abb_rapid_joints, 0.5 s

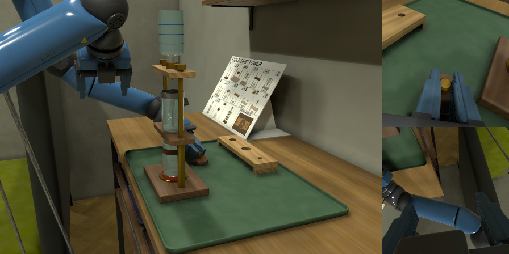R joints -2 -23 141 47 -109 111, 271 -54 254, -1 69 -72, -100 -1 0, 80. L joints 1 10 56 73 -62 75, 531 36 39, 35 -84 -42, -92 -38 0, 16. Torso joints 845. Base. Camera 213 -787 378, 32 90 -29, 94 -34 0
T_ROB_R: MoveAbsJ [-2.0,-22.8,140.5,47.0,-108.7,111.1], vmax, fine, tool0;
T_ROB_R: g_MoveTo 79.7;
T_ROB_L: MoveAbsJ [1.1,10.0,55.8,73.3,-61.7,75.1], vmax, fine, tool0;
T_ROB_L: g_MoveTo 16.5;
Set_torso [844.8];
Set_base [0.0,0.0,0.0];

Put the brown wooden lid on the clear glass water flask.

T_ROB_L: MoveAbsJ [1.2,6.6,70.3,67.8,-67.1,86.0], vmax, fine, tool0;
T_ROB_L: g_MoveTo 0.1;
Set_base [0.2,0.1,0.0];
